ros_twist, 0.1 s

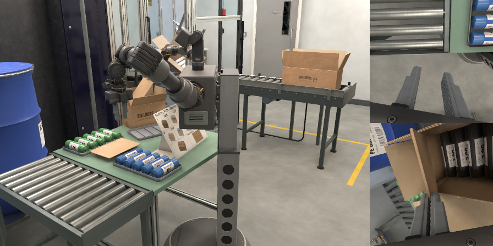R 485 -701 345, 50 43 -75, -57 -48 -66, 2. L 361 366 390, 0 0 -100, -70 -71 0, 30. Base. Camera -98 1699 826, 12 -94 -32, -99 -12 -2

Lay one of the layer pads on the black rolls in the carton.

right_twist: {linear: {x: 0.051, y: 0.043, z: -0.145}, angular: {x: -0.09, y: 0.10, z: 0.00}}
right_gripper: {position: 0.001}
left_twist: {linear: {x: 0.000, y: 0.000, z: 0.000}, angular: {x: 0.00, y: 0.00, z: 0.00}}
left_gripper: {position: 0.030}
cmd_vel: {linear: {x: 0.000, y: 0.000}, angular: {z: 0.00}}
